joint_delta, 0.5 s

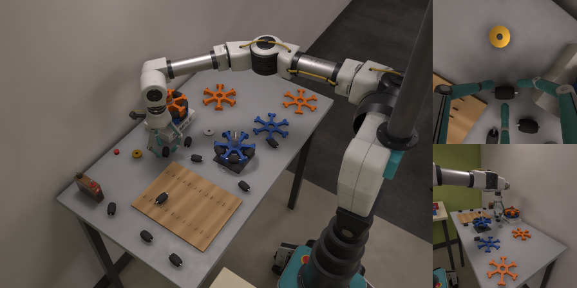R joints 91 5 -97 47 -88 82 -49, 670 55 826, 0 -1 -100, 2 -100 1, 47, tips 0 -28 200, 27 16 199, -26 15 200. Torso joints 305. Base. Camera 15 735 1931, 35 -55 -76, -84 -54 0

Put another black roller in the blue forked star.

R493499498498496493500481t500512500i492496500m509494500
